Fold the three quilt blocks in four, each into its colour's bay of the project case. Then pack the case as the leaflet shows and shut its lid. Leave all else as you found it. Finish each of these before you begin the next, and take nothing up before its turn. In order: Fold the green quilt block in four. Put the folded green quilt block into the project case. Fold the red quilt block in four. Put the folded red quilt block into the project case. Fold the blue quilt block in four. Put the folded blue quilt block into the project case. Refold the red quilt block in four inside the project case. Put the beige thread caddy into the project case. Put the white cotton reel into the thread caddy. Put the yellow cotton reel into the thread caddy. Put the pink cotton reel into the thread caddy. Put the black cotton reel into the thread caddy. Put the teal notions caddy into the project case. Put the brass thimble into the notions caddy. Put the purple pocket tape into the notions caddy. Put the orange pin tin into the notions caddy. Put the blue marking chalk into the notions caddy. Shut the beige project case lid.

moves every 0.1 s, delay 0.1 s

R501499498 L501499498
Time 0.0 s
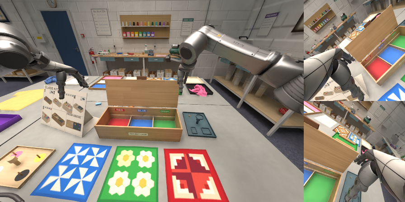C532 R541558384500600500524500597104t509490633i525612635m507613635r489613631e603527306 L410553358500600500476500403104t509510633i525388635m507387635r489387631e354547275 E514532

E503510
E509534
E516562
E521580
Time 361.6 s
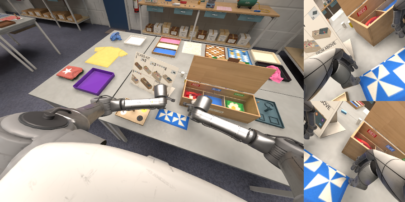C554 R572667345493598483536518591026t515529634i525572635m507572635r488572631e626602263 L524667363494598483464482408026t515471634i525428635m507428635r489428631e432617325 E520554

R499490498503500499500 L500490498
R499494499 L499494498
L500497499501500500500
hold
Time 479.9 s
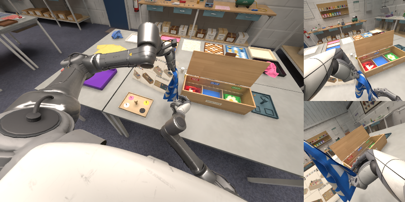C554 R543630350476542587596500526020t515532634i524567635m506568635r488566632e574642232 L531585367540590486466500406000t517458635i519446635m506451635r489448632e418571348 E520554

Rt500503500i500496500m500496500r500494500 Lt503473489
Rt500503500i500496500m500496500r500494500 Lt503473489
Rt500503500i500496500m500495500r500494500 Lt503473489
Rt501503500i500495500m500495500 Lt503473489
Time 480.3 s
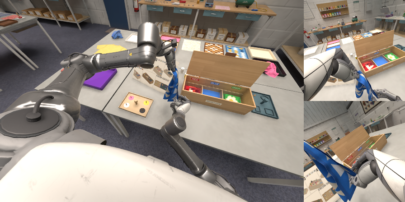C554 R543630350476542587596500526012t516535634i524562635m506563635r488558632e574642232 L531585367540590486466500406000t517458635i519446635m506451635r489448632e418571348 E520554

Rt501503500i500495500m500495500 Lt503473489
Rt501503500i500495500m500495500 Lt503473489
Rt501503501i500496500m500496500 Lt503473489
Rt501503501 Lt503473489
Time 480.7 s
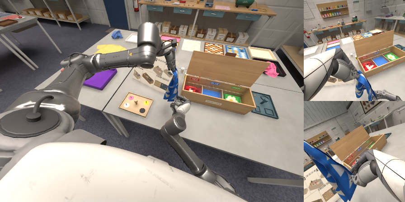C554 R543630350476542587596500526002t517539634i525557636m506557635r488555632e574642232 L531585367540590486466500406000t517458635i519446635m506451635r489448632e418571348 E520554

Rt501504500i500496499m500496500r500497500 Lt503473489
Rt501506500i500496499m500495500r500496500 Lt503473489
Rt501506500i500496499 Lt503473489
Rt501508499 Lt503473489
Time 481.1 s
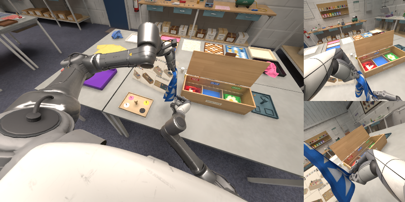C554 R543630350476542587596500526000t517540636i525554636m507554636r488552632e574642232 L531585367540590486467500406000t517458635i519446635m506451635r489448632e418571348 E520554

Rt502512496i498494498m500495498 Lt503473489
Rt503521492i497489496m499493496 Lt503473489
Rt503528489i496485494m499490495 Lt503473489
Rt503527489m499491495 Lt503473489
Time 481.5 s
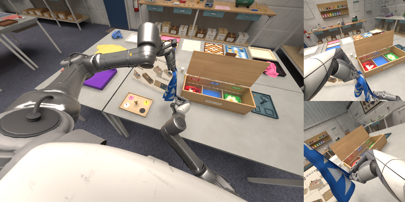C554 R543630350476542587596500526000t517542635i526554636m507553636r488551632e574642232 L531585367540590486466500406000t517458635i519446635m506451635r489448632e418571348 E520554

Rt503527489 Lt503473489
Rt503527489 Lt503473489
Rt503527489 Lt503473489
Rt503527489 Lt503473489
